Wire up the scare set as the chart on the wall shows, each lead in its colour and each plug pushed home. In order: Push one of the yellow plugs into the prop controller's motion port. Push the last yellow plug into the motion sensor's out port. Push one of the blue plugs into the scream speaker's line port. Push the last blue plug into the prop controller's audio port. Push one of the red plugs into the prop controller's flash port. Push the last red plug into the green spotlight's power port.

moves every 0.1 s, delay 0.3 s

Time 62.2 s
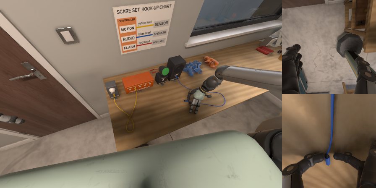C556 R593667343472596495493492401019t500481629i523599632m500517630r477601630e629555286 L370583273500600500599500517126t500576645i523426647m500426647r477426647e373500199 E490555

hold
Rt500503500i500504497m500497500r500501499
Rt500504500m500495500
hold
Rt500504500m500495500
Rt500503501m500495500
Rt500503501m500495500
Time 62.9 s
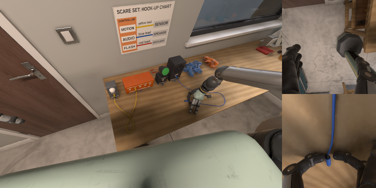C556 R593667343472596495493493400014t500483628i523601631m500515630r477601631e629555287 L370583273500600500599500517126t500576645i523426647m500426647r477426647e373500199 E490555

Rt500503501m500495500
Rt500504500m500495500
Rt500499500m500499500
Rt500507496i500497502m500488493r500500499
Rt500514491i500495505m500478483r500497502
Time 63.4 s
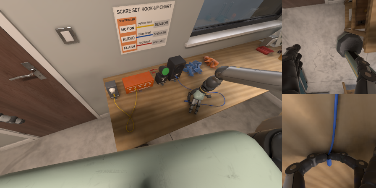C556 R593667343472596495493493400003t500487629i523603629m500508631r477601631e629555287 L370583273500600500599500517126t500576645i523426647m500426647r477426647e373500199 E490555

Rt500519486i500494505m500472475r500495504
Rt500518488i500494505m500474478r500494504
Rt500514491i500494505m500478483r500494504
Rt500512493i500494505m500480486
Rt500514491i500494505m500477483
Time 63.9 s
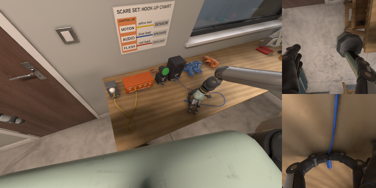C556 R593667343472596495493493401000t500489628i523599633m500506630r477595636e629555287 L370583273500600500599500517126t500576645i523426647m500426647r477426647e373500199 E490555

Ri500492506
R499493500501501500500t500517488m500474478
R496480500500504500500t500519487m500471475
R487469500498508499500t500518488i500495503m500473477r500504497
R474465501497513498500t500514491i500497502m500477482r500503498
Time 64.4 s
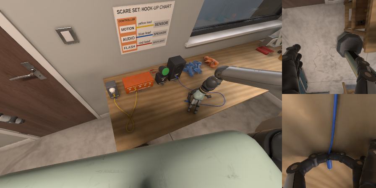C556 R593667343472596494493492401000t500489628i523596635m500506631r477584643e629555287 L370583273500600500599500517126t500576645i523426647m500426647r477426647e373500199 E490555

R460470503496516498500t500511493i500497502m500481487r500502499
R452482504494517498500t500512492i500496502m500480485r500504498e487491523
R447492505494517498500t500514490i500499500m500477482
R446498505494517499500t500516489i500501499m500475480r500504498
R445500503494517500500t500517487i500499501m500473476
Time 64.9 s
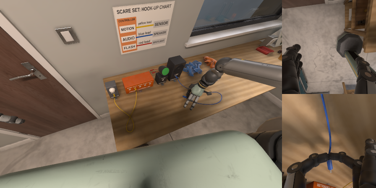C556 R582653344474596495475489404000t500490629i523588641m500506631r477583644e630552286 L370583273500600500599500517126t500576645i523426647m500426647r477426647e372500199 E490555

R447500503495517500500t500519485i500496502m500470473
R448500503495517500500i500497501
R448501503495516501500i500501499r500499500e472503527
R445500504494517501500i500499500
R446499506495517501500i500496502r500498501
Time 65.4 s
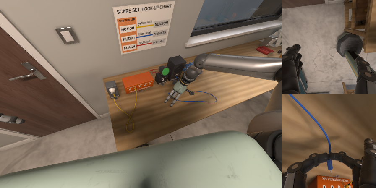C556 R553652346474596493446479419000t500490629i523585642m500506631r477587641e618552302 L370583273500600500599500517126t500576645i523426647m500426647r477426647e373500199 E490555

R447499506495517502500i500496502r500496502
R448499505495516502500i500496502r500495502
R450502505495516502500e467509518
R452508506496516503500r500496502e467512517
R461512510496514503500r500496502
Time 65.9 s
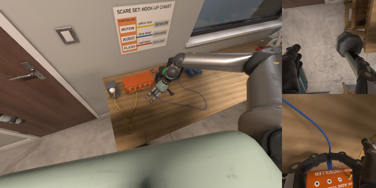C556 R524652349470595492424471442000t500490629i523581644m500506631r477585642e602555316 L370584273500600500599500517126t500576645i523426647m500426647r477426647e373500199 E490555

R476510515498509502500
R489506515t500518486i500499500m500472475
R498502507500501501500t500515490i500497501m500476481r500496501
Rt500512492i500496502m500480486r500495502
R502499499t500510494m500484489r500497501
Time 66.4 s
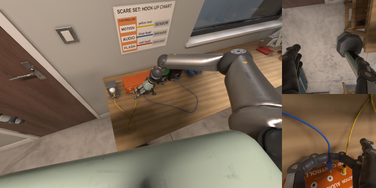C556 R502656355465593493413464465000t500490629i523579645m500506631r477579645e586561324 L370583273500600500599500517126t500576645i523426647m500426647r477426647e373499199 E490555

Ri500499500r500501500
Ri500501499
hold
R502500499
hold
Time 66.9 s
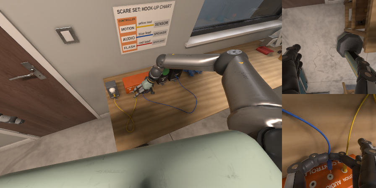C556 R501657357464593493413464466000t500490629i523575647m500506631r477574646e585561325 L370583273500600500599500517126t500576645i523426647m500426647r477426647e373500199 E490555

R502499499i500501500r500501499
hold
hold
R499498504
R498498509500499500500
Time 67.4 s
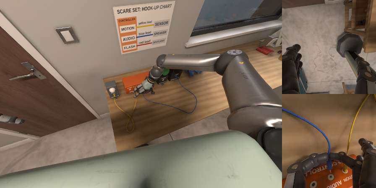C556 R501657357464593493413464466000t500490629i523577646m500506631r477576646e585561324 L370583273500600500599500517126t500576645i523426647m500426647r477426647e373499199 E490555

R497499509
R497502506
R498503504
R499502503
R499501502501500500500
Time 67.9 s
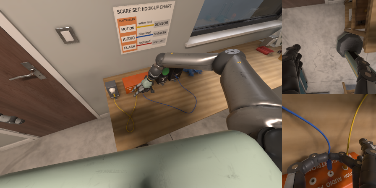C556 R500657360464593492413464466000t500490629i523577646m500506631r477577645e583561325 L370583273500600500599500517126t500576645i523426647m500426647r477426647e373499199 E490555

R499500502
R500497502
R500492502t500511492m500482487
R500490503t500513491m500480485
R500491504t500515490m500477482
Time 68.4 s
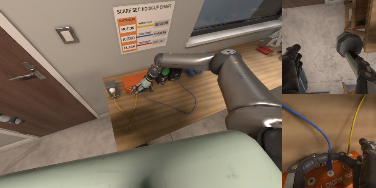C556 R499658362464593493413464465000t500490629i523577646m500506631r477577645e580562326 L370583273500600500599500517126t500576645i523426647m500426647r477426647e373500199 E490555

R500493505t500517488m500474479
R499495504t500519485m500472475
Rt500521484m500470472
Rt500521483
hold
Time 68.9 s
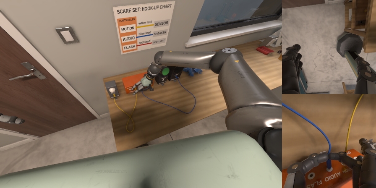C556 R499655363465593492413464465000t500490630i523577646m500506632r477577645e580561326 L370583273500600500599500517126t500576645i523426647m500426647r477426647e373499199 E490555

Rm500469471
R500496503
R499496504
R499496506
R498496507
R498496509
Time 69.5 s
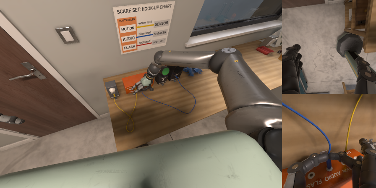C556 R499655363465593492413464466000t500490630i523577646m500506632r477577645e580561326 L370583273500600500599500517126t500576645i523426647m500426647r477426647e373499199 E490555

R497496510
R497496509
hold
hold
R499496504
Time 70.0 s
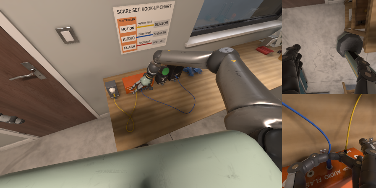C556 R498655365465593491413464465000t500490630i523577646m500506632r477577645e578561327 L370583273500600500599500517126t500576645i523426647m500426647r477426647e373499199 E490555

R501495500
R501496498
R502496496
hold
hold
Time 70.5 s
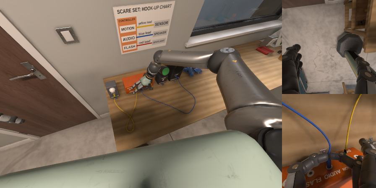C556 R499655364465593492413464465000t500490630i523577646m500506632r477577645e579561327 L370583273500600500599500517126t500576645i523426647m500426647r477426647e373499199 E490555

hold
hold
R501498497t500521483i500501499r500501500
R501498498t500515488i500507496m500478480r500507497
Rt500501496i500517490m500497492r500514492
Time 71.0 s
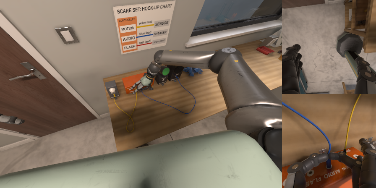C556 R499655363464593493413464466000t500490630i523577646m500505632r477577645e580560326 L370583272500600500599500517126t500576645i523426647m500426647r477426647e373499198 E490555

R502497499t500492499i500518489m500511498r500516490
R502497499t500490499i500517489m500514499r500514491
R501495499t500489500i500512491m500515501r500510493
R499487495501501500500t500494500m500507501r500507495
R496477489503501499500t500498500m500502500r500506496e506486499
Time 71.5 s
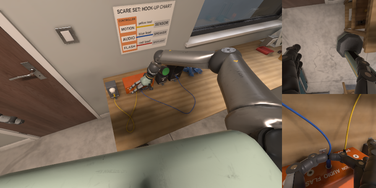C556 R499654364464593493413464465005t500487629i523593636m500509629r477591637e580560326 L370583272500600500599500517126t500576645i523426647m500426647r477426647e373500198 E490555

R487469481507502499500m500499500r500505497e507483499
R479465474509502499500e503484500
R474463471510503499500r500501499e496483501
R473464472510503499500
R479473477508502499500
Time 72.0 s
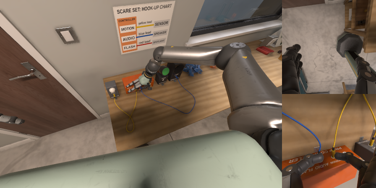C556 R494644358465594500412468465022t500479629i523602629m500519630r477602629e582555326 L370583273500600500599500517126t500576645i523426647m500426647r477426647e373499198 E490555

R487483484505501499500r500502498
R494490491
hold
hold
hold
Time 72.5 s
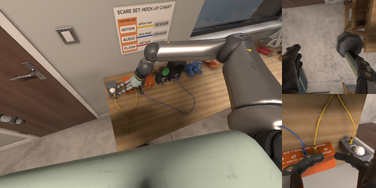C556 R484630347467593515410474464022t500480629i523602629m500519630r477601631e579548327 L370584273501600500599500517126t500576645i523426647m500426647r477426647e373500199 E490555

hold
B503494504
B509482510
B516470517
B521460523
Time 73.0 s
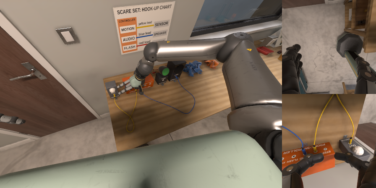C556 R483630347467593515410474464022t500480629i523602629m500519630r477601631e578548327 L370584273500600500599500517126t500576645i523426647m500426647r477426647e373500199 E490555

B526452527
B529447530
B529446531
B528447531
B525453527
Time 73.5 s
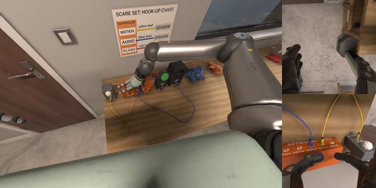C556 R484630347467593515410474464022t500480629i523602629m500519630r477601631e577548325 L371584273500600500599500517126t500576645i523426647m500426647r477426647e370500199 E490555

B521461522
B516470517
B509482511
hold
hold
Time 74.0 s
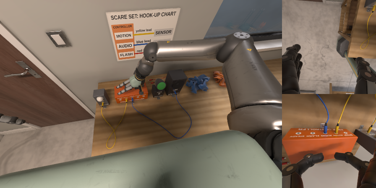C556 R483630347467593515410474464022t500480629i523602629m500519630r477601631e576548325 L370584272500600500599500517126t500576645i523426647m500426647r477426647e370500198 E490555

hold
hold
hold
hold
hold
